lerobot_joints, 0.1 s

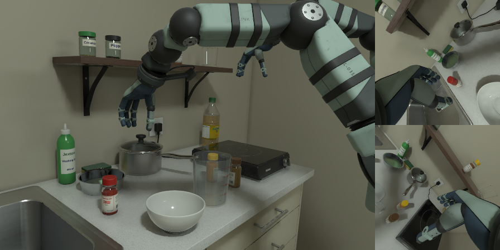R joints 159 -1 48 65 65 -46 -27, 522 -57 1308, 0 0 -100, 100 0 0, 81, tips 13 -10 103, 18 89 104, 3 89 105, -11 90 102. L joints 146 0 -51 78 -55 -27 11, 566 378 1173, -1 0 -100, -100 0 1, 51, tips 13 -10 105, 18 -72 106, 3 -74 105, -10 -77 102. Torso joints 730. Camera 31 805 1290, 66 -73 -17, -74 -67 4
{"right_j1.pos": 159.0, "right_j2.pos": -0.7, "right_j3.pos": 47.9, "right_j4.pos": 64.6, "right_j5.pos": 65.1, "right_j6.pos": -46.3, "right_j7.pos": -26.5, "right_grip.pos": 100, "right_thumb_x.pos": 12.5, "right_thumb_y.pos": -10.3, "right_thumb_z.pos": 103.3, "right_index_x.pos": 17.8, "right_index_y.pos": 89.0, "right_index_z.pos": 104.3, "right_middle_x.pos": 3.3, "right_middle_y.pos": 89.5, "right_middle_z.pos": 105.3, "right_ring_x.pos": -10.6, "right_ring_y.pos": 89.9, "right_ring_z.pos": 102.2, "left_j1.pos": 146.2, "left_j2.pos": -0.3, "left_j3.pos": -50.6, "left_j4.pos": 78.3, "left_j5.pos": -54.9, "left_j6.pos": -26.5, "left_j7.pos": 10.5, "left_grip.pos": 63, "left_thumb_x.pos": 12.7, "left_thumb_y.pos": -9.8, "left_thumb_z.pos": 104.9, "left_index_x.pos": 17.6, "left_index_y.pos": -72.1, "left_index_z.pos": 105.8, "left_middle_x.pos": 3.4, "left_middle_y.pos": -74.5, "left_middle_z.pos": 105.3, "left_ring_x.pos": -10.4, "left_ring_y.pos": -77.3, "left_ring_z.pos": 102.1, "t1.pos": 730.0}

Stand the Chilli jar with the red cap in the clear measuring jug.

{"right_j1.pos": 159.0, "right_j2.pos": -0.7, "right_j3.pos": 47.9, "right_j4.pos": 64.6, "right_j5.pos": 65.2, "right_j6.pos": -46.4, "right_j7.pos": -26.5, "right_grip.pos": 100, "right_thumb_x.pos": 12.5, "right_thumb_y.pos": -10.2, "right_thumb_z.pos": 103.3, "right_index_x.pos": 17.8, "right_index_y.pos": 89.0, "right_index_z.pos": 104.3, "right_middle_x.pos": 3.3, "right_middle_y.pos": 89.5, "right_middle_z.pos": 105.3, "right_ring_x.pos": -10.6, "right_ring_y.pos": 89.9, "right_ring_z.pos": 102.2, "left_j1.pos": 138.9, "left_j2.pos": 2.9, "left_j3.pos": -47.4, "left_j4.pos": 71.9, "left_j5.pos": -51.3, "left_j6.pos": -23.8, "left_j7.pos": 11.4, "left_grip.pos": 77, "left_thumb_x.pos": 12.7, "left_thumb_y.pos": -1.7, "left_thumb_z.pos": 104.0, "left_index_x.pos": 17.6, "left_index_y.pos": -76.3, "left_index_z.pos": 105.2, "left_middle_x.pos": 3.4, "left_middle_y.pos": -76.8, "left_middle_z.pos": 105.3, "left_ring_x.pos": -10.5, "left_ring_y.pos": -76.7, "left_ring_z.pos": 102.1, "t1.pos": 730.0}
